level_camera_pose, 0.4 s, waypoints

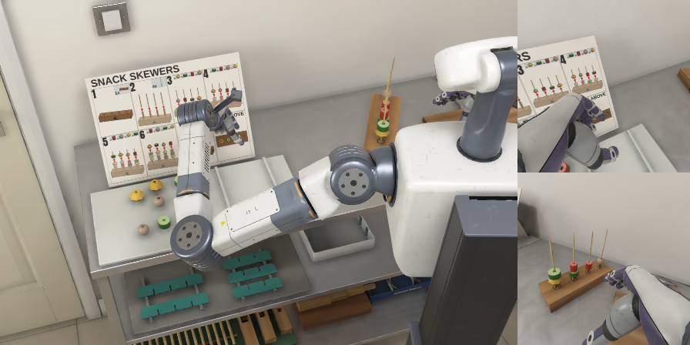R 497 1108 1365, -48 88 -2, -30 -14 94, 96, tips 15 -12 123, 21 106 124, 4 106 125, -13 107 122, -28 104 102. L -70 1099 1292, 50 86 11, 21 0 -98, 31, tips 15 -16 125, 15 -78 125, 6 -44 74, -10 -40 66, -21 -39 59. Base. Camera 1261, -1 69 72, 100 1 0
R624777591452588498470486594096t500500500i500500500m500500500r500500500l500500500 L483775573550586511521500402031t500500500i500500500m500500500r500500500l500500500 B500500500

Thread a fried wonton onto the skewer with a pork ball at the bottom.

L448780560547586518536501407030r500499499
